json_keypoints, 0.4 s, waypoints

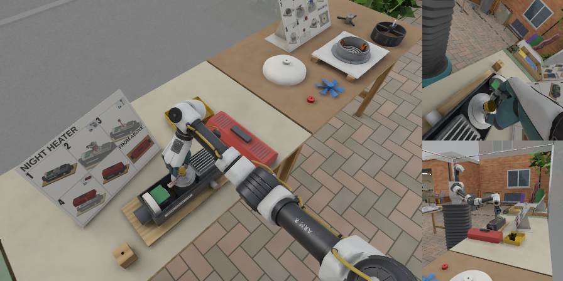R 525 -420 137, 0 0 -100, 17 99 0, 15, tips 16 25 124, 16 68 126, 6 43 74, -10 40 66, -21 39 59. Base. Camera 239 -42 931, 25 -54 -80, -92 -40 -1
{"arm": {"points": [525.3, -420.6, 257.1, 522.5, -438.0, 137.1, 528.4, -403.0, 137.2], "thumb": [15.6, 25.2, 124.4], "index": [15.6, 67.9, 125.6], "middle": [6.0, 43.4, 73.7], "ring": [-9.7, 40.5, 65.9], "little": [-21.4, 39.3, 59.2]}, "base": [0.0, 0.0, 0.000]}

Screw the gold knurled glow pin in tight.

{"arm": {"points": [524.8, -421.0, 257.8, 522.7, -436.5, 137.8, 526.6, -406.0, 137.8], "thumb": [15.2, 28.3, 124.1], "index": [16.1, 59.3, 124.9], "middle": [5.9, 43.5, 74.0], "ring": [-9.7, 40.5, 65.8], "little": [-21.3, 39.3, 59.2]}, "base": [0.1, 0.0, 0.000]}
